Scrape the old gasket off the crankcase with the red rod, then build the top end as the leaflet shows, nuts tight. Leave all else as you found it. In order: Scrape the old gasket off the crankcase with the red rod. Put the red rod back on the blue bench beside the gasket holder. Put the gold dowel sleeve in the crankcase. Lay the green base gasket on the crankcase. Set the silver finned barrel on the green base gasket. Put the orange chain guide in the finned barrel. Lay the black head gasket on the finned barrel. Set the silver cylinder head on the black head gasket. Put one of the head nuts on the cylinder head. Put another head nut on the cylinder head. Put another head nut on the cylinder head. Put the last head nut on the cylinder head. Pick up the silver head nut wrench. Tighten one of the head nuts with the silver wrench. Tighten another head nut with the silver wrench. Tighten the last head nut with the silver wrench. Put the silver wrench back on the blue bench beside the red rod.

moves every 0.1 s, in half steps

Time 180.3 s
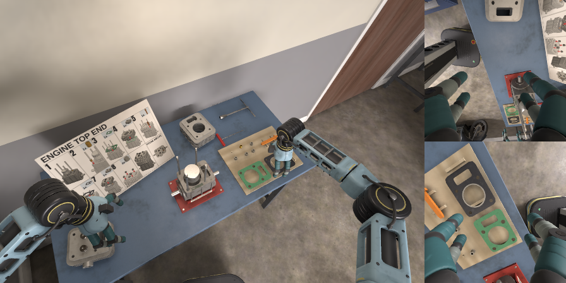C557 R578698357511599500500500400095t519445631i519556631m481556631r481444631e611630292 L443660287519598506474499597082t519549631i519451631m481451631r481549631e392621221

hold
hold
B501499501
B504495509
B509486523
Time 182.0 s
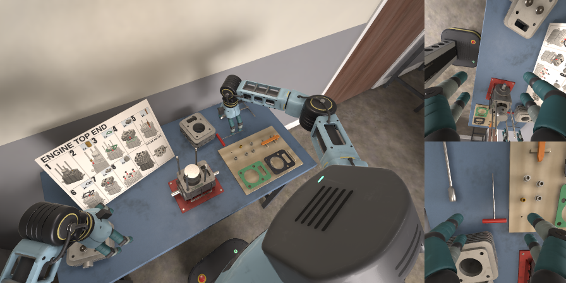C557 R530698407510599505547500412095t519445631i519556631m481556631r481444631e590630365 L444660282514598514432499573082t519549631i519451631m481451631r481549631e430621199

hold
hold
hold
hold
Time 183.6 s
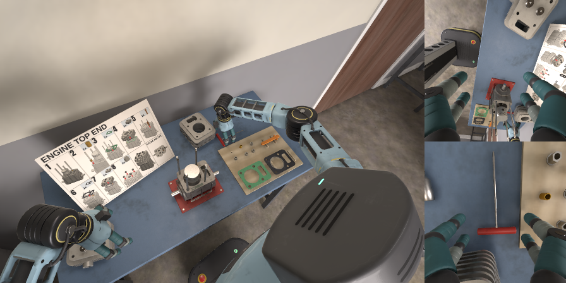C557 R527723406510599505546500411086t519448631i519551631m481551631r481449631e581641362 L443660281514598514432499573082t519549631i519451631m481451631r481549631e430621199

R497526505i500499500m500499500r500501500
R494514509502504501500t500508501i500488501m500488501r500512501
R493506513502506501500t500501500i500498500m500498500r500502500
R493508511t500506500i500490500m500490500r500510500
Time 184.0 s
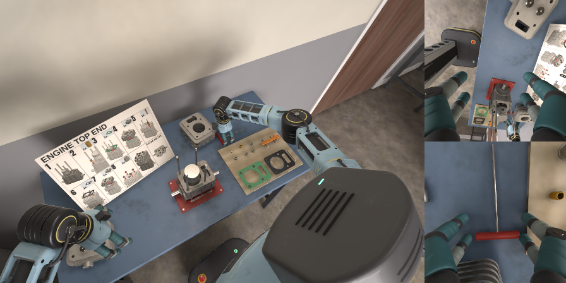C557 R526726408510599505544500410075t519454632i519545632m481545632r481455632e577643361 L443660281514598514432499573082t519549631i519451631m481451631r481549631e430621199

R497514505t500498499i500504499m500503499r500496499
Rm500504500
Ri500505500m500505500r500495500
R502502499m500503500
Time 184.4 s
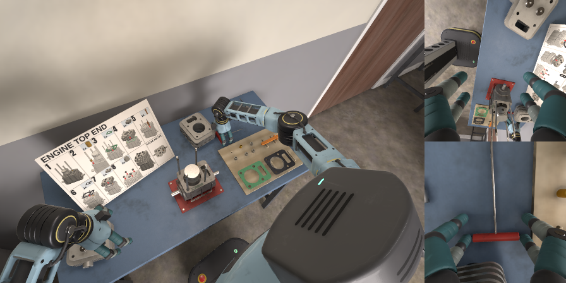C557 R525728409510599506543501410079t519452631i519547631m481548631r481452631e575644360 L443660281514598514432499573082t519549631i519451631m481451631r481549631e430621199

Rm500501500r500499500
R502500499m500499500
Rm500499500
hold
R502500499500498500500
R502500499499494502500
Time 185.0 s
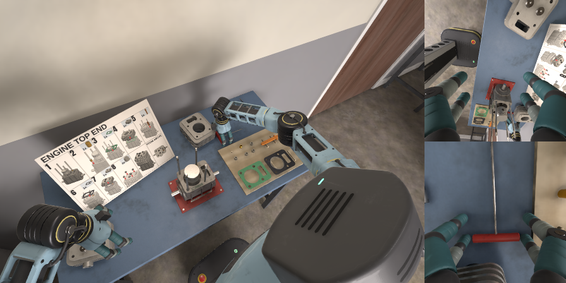C557 R525728409510599506543501410080t519452631i519548631m481549631r481451631e575645360 L443660281514598514432499573082t519549631i519451631m481451631r481549631e430621199

R502502501
hold
R502500499500498500500
R502500499
hold
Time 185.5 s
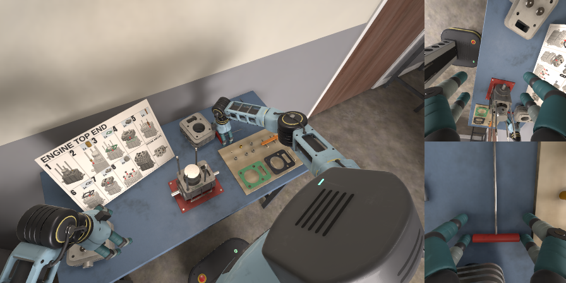C557 R525729409510599506545501411080t519452631i519548631m481549631r481451631e575645360 L443660281514598514432499573082t519549631i519451631m481451631r481549631e430621199

Rt500506500i500496500m500495500r500505500
hold
Rt500506500i500496500r500505500
Rt500506500i500495500m500495500r500505500
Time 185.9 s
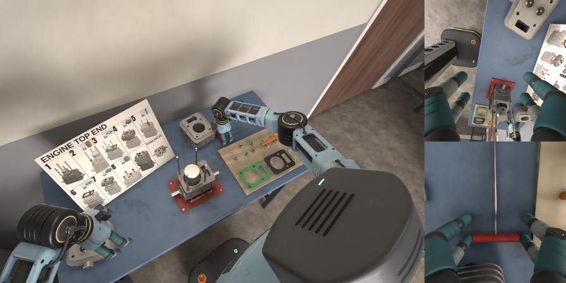C557 R525729409510599506546501411071t519458631i519545631m481546631r481455631e575645360 L443660281514598514432499573082t519549631i519451631m481451631r481549631e430621199

Rt500506500i500495500m500494500r500506500
Rt500506500
Rt500505500i500495500m500499500r500501500
Rt500505500i500495500
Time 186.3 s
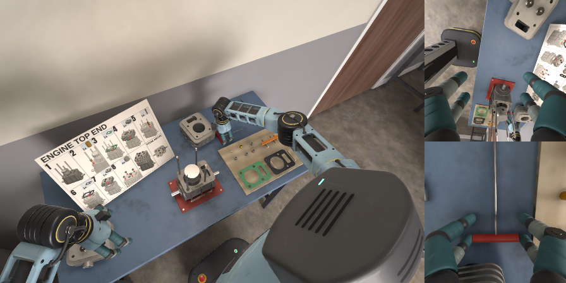C557 R525729409510599506546501411059t519464631i519540631m481545631r481456631e575645360 L443660281514598514432499573082t519549631i519451631m481451631r481549631e430621199

Rt500505500i500495500
Rt500505500i500495499
Rt500505500i500495499
Rt500505500i500495500
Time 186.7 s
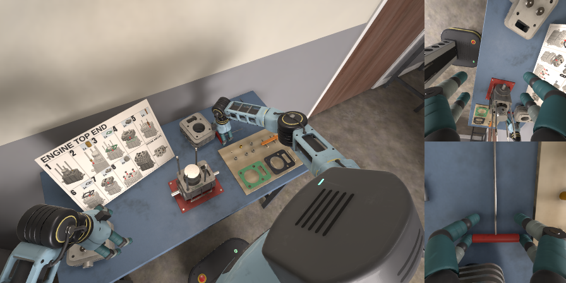C557 R525729409510599506546501411048t519470631i519534631m481546631r481456631e575645360 L443660281514598514432499573082t519549631i519451631m481451631r481549631e430621199

Rt500505500i500495500
Rt500505500i500495500
Rt500505500i500495500
Rt500505500i500495500
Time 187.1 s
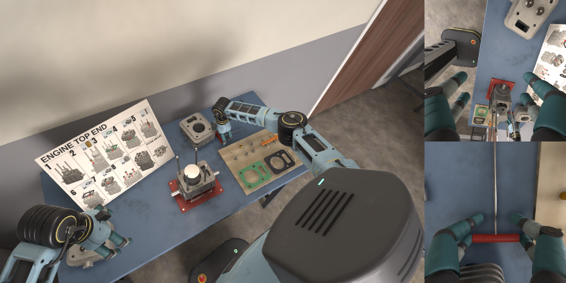C557 R525729409510599506546501411037t519476631i519529631m481546631r481456631e575645360 L443660281514598514432499573082t519549631i519451631m481451631r481549631e430621199

Rt500504500i500496500
Rt500504500i500496500
Rt500504500i500496500
Rt500504500i500496500
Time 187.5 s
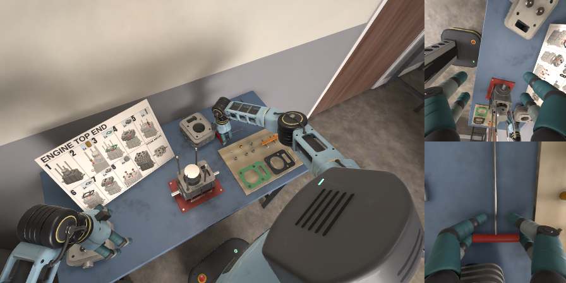C557 R525729409510599506546501411029t519480631i519525631m481546631r481456631e575645360 L443660281514598514432499573082t519549631i519451631m481451631r481549631e430621199

Rt500504500i500496500
Rt500504500i500496500
Rt500504500i500496500
Rt500504500i500496500
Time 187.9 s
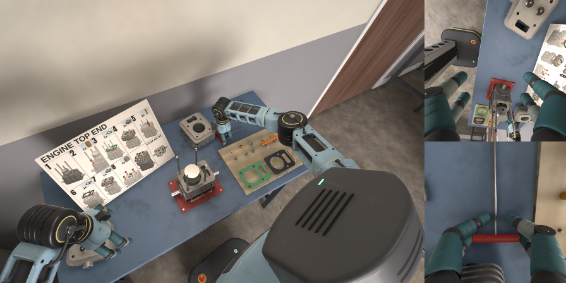C557 R525729409510599506546501411019t519485631i519521631m481546631r481456631e575645360 L443660281514598514432499573082t519549631i519451631m481451631r481549631e430621199

Rt500504500i500496500
Rt500504500i500496500
Rt500504500i500499500
Rt500504500i500502500
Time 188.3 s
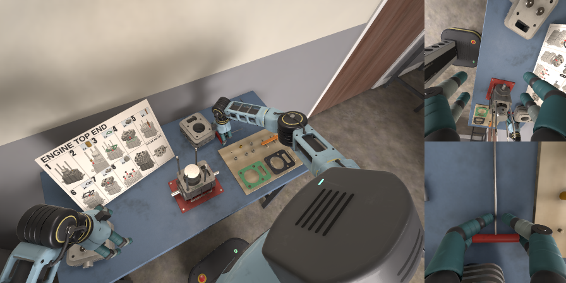C557 R525729409510599506546501411010t519491631i519517631m481546631r481456631e575645360 L443660281514598514432499573082t519549631i519451631m481451631r481549631e430621199

Rt500504500
Rt500504500
Rt500503498i500492498m500490500r500509500
Rt500515491i500472487m500467495r500533495
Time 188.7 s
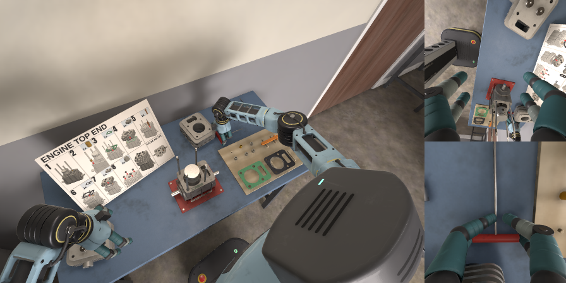C557 R525729409510599506546501411005t519495630i519516630m481545631r481456631e575645360 L443660281514598514432499573082t519549631i519451631m481451631r481549631e430621199

Rt500528479i500454467m500443480r500557479
Rt500532471i500454453m500432463r500567462
Rt500530473i500457456
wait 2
R504464499r500565462
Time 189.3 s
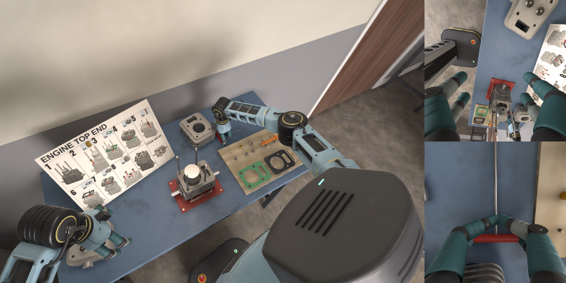C557 R525728409510599506546501411000t519499627i519508628m481543631r481459631e575645360 L443660281514598514432499573082t519549631i519451631m481451631r481549631e430621199

R506426500
R511382497
R518364488
R527372451498500499500
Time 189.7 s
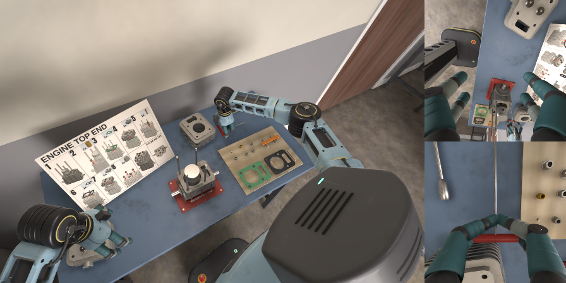C557 R527711408509599507546502411000t519500627i519508628m481543631r481459631e582637363 L443660281514598514432499573082t519549631i519451631m481451631r481549631e430621199

R537398413
R543424381
R547440366
R547448357
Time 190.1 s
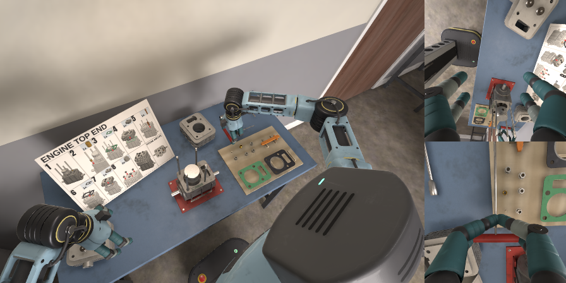C557 R533698390509599507546502411000t519500627i519508628m481543631r481459631e599631364 L443660281514598514432499573082t519549631i519451631m481451631r481549631e430621199

R548452355496498499500e576478485
R499500504500500500500e491502502
hold
hold
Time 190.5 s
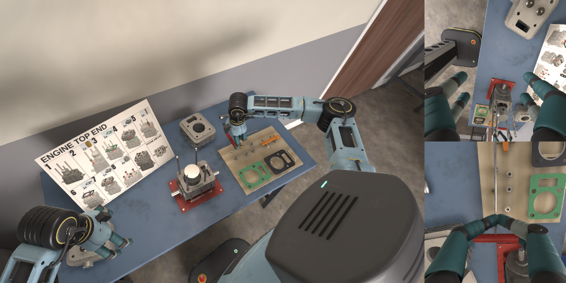C557 R534697386509599507546502411000t519500627i519508628m481543631r481459631e603630363 L443660281514598514432499573082t519549631i519451631m481451631r481549631e430621200

hold
hold
hold
hold
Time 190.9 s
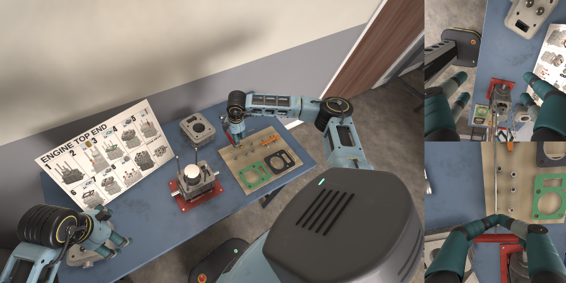C557 R534697387509599507546502411000t519500627i519508628m481543631r481459631e602630363 L444660281514598514432499573082t519549631i519451631m481451631r481549631e430621199

hold
hold
R525484444
R550468389498498499500
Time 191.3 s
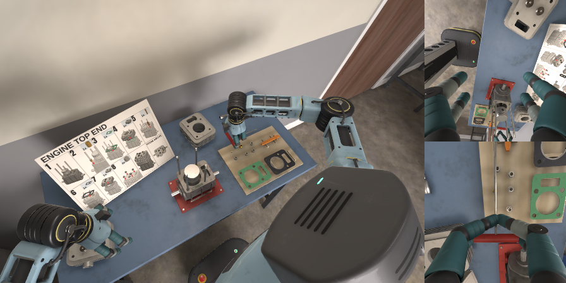C557 R535696383509599507546502411000t519500627i519508628m481543631r481459631e603630363 L443660282514598514432500573082t519549631i519451631m481451631r481549631e430621200

R561458355498490501500
R555458351494476500500
R534466368489456501500
R515476386485436502500
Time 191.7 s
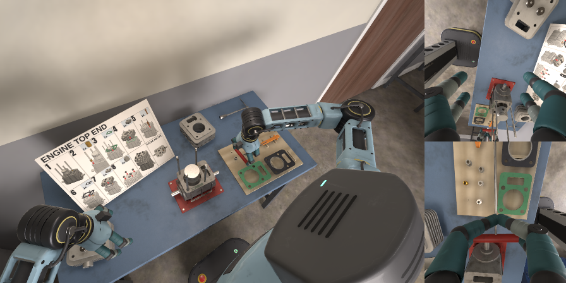C557 R543690360507600506559501419000t519500627i519508628m481543631r481459631e615628360 L444660281514598514432499573082t519549631i519451631m481451631r481549631e430621199

R500482403483422502500
R495486410482416504500e499494502
R496486412482414504500e491494504
R496486412482414506500e486494505
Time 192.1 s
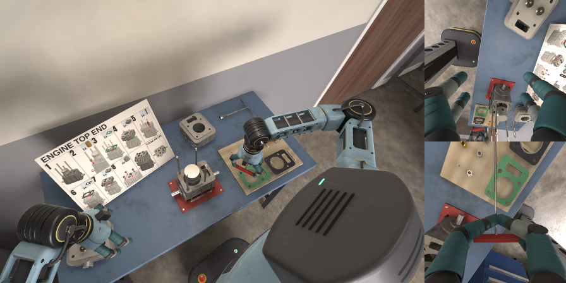C557 R543687345504600499589496455000t519500627i519508628m481543631r481459631e616627359 L443660281514598514432499573082t519549631i519451631m481451631r481549631e430621200

R498486413482414504500
R496488412482414504500
R492490413484414506500
R486490412484414506500
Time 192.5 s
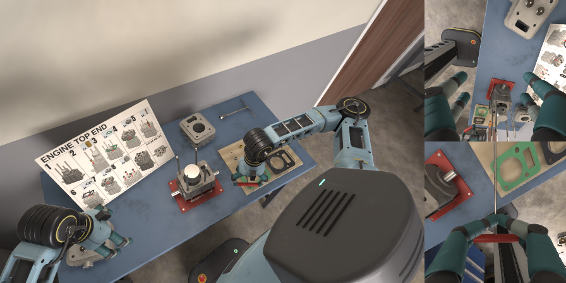C557 R541686331504600492600497503000t519500627i519508628m481543631r481459631e612627361 L443660281514598514432499573082t519549631i519451631m481451631r481549631e430621200

R471490406484416506500
R452488401484422504500
R420488403487440503500e352510519
R391486410491462502500e332504510
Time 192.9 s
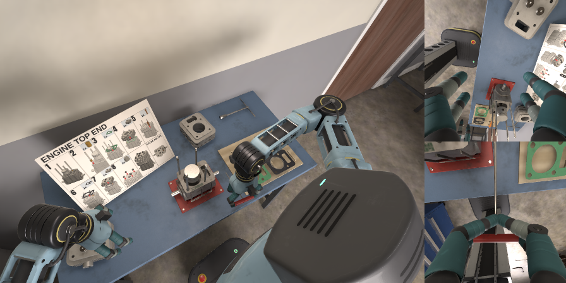C557 R533684315507599487590500543000t519500627i519508628m481543631r481459631e596629364 L443660281514598514432499573082t519549631i519451631m481451631r481549631e430621200

R368486418
R360486428
R372494452
R395506475499500504500
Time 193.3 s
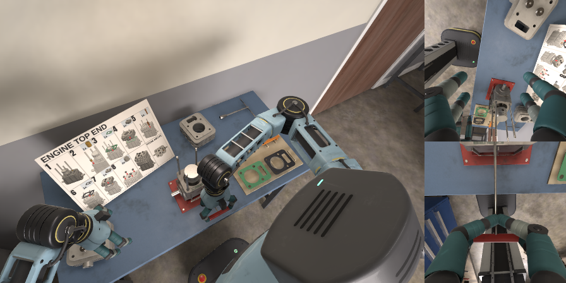C557 R511682304508599486588500548000t519500627i519508628m481543631r481459631e568629361 L443660281514598514432499573082t519549631i519451631m481451631r481549631e430621200

R434522491
R468534498
R490540497
R502542494
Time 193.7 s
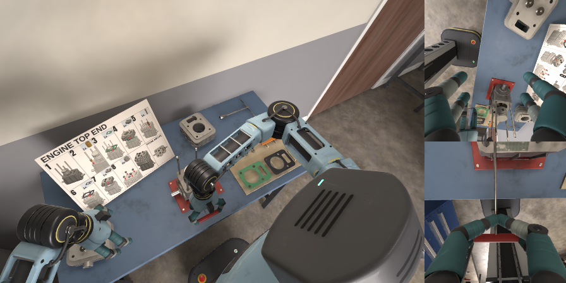C557 R504688303507599485588501548000t519500627i519508628m481543631r481459631e561632359 L443660281514598514432499573082t519549631i519451631m481451631r481549631e430621200

R504530493
hold
Rt500528475
R504502499r500565462
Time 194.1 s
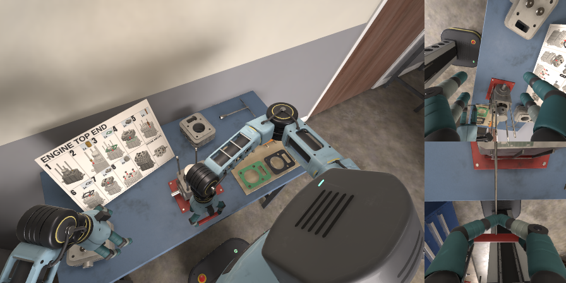C557 R504691303506599486588501548000t519500626i519508628m481543631r481459631e561633358 L443660281514598514432499573082t519549631i519451631m481451631r481549631e430621200

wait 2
R502502499
R503502495499500498500
R509504496
R518502503t500528476
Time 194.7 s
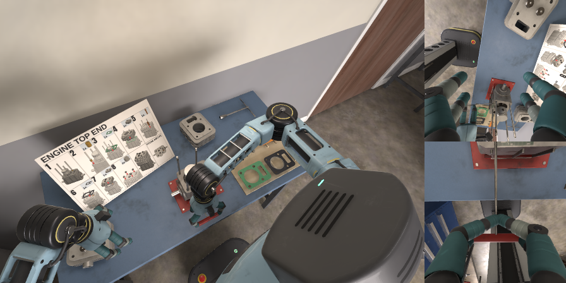C557 R505691302506599486588501548000t519500626i519508628m481543631r481459631e561633358 L443660281514598514432499573082t519549631i519451631m481451631r481549631e430621200

R527502509
R531502514
R533504515
R533504517
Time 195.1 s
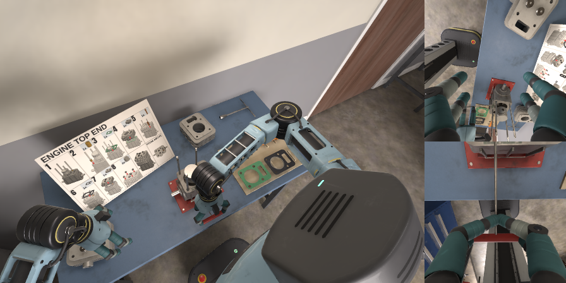C557 R508691304506599486588501548000t519500626i519508628m481543631r481459631e565633360 L443660281514598514432499573082t519549631i519451631m481451631r481549631e430621200

R533502517
R533502517
R533504517
R533504515
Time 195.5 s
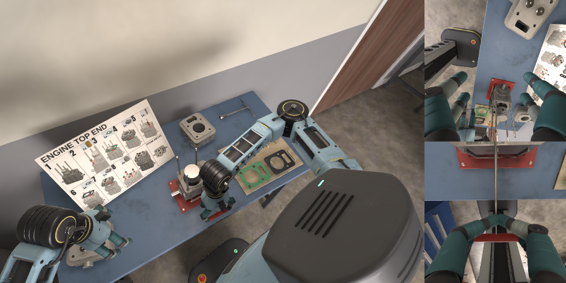C557 R514691307506599487588501548000t519500626i519508628m481543631r481459631e570633362 L443660281514598514432499573082t519549631i519451631m481451631r481549631e430621200

R528504513
R520502509
R506502502
R491504494
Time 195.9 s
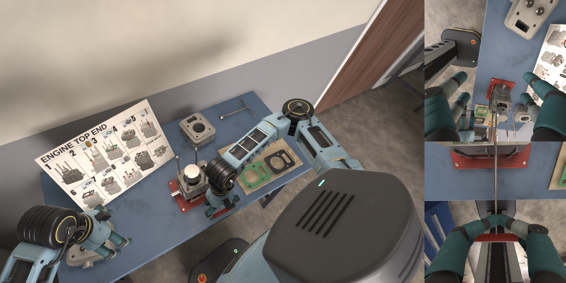C557 R517691308506599487588501548000t519500626i519508628m481544631r481459631e574633363 L443660281514598514432499573082t519549631i519451631m481451631r481549631e430621200

R481504487
R473504483
R470502482
R470502482
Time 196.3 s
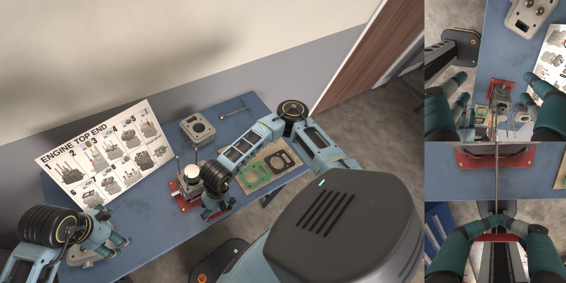C557 R513692306507599487588500548000t519500625i519509628m481544631r481459631e569633361 L443660281514598514432499573082t519549631i519451631m481451631r481549631e430621200

R470502482
R472504482
R472502482
R472502482
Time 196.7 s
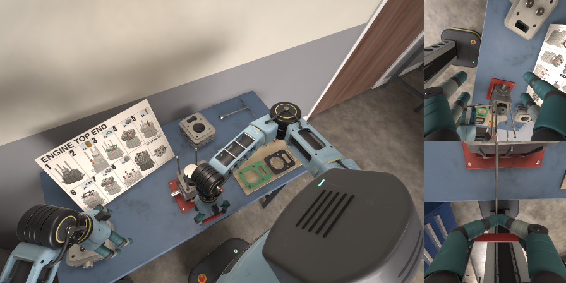C557 R508692303507599487588500547000t519500625i519509628m481544631r481459631e563634359 L443660281514598514432499573082t519549631i519451631m481451631r481549631e430621200

R475502485
R484504490
hold
hold
